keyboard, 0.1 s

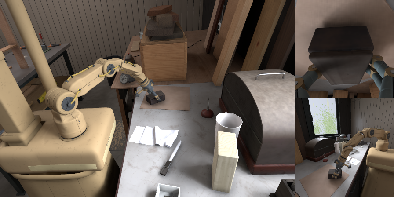R -10 607 956, 42 88 21, -46 0 89, 55, tips 0 -37 122, 10 33 123, -10 33 123. Camera 644, -5 54 84, 100 9 0

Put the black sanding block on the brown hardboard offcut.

> d1 s1 x15
